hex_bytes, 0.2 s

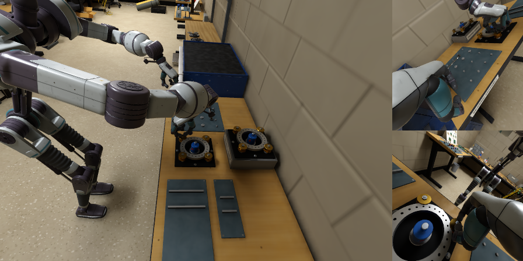R -13 702 739, 1 100 -1, -98 1 -22, 0, tips 24 44 133, 27 72 136, 8 54 87. L -116 650 1125, 0 100 0, -93 0 37, 9, tips 24 -37 133, 27 -79 135, 8 -54 93. Base. Camera 1554, 6 66 75, 100 -8 0

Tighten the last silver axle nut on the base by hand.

8008008007F97FFD24FFF7FE8117F47FC7F28028018057E0800800800800800800ECC800800800800800800800800800800800800
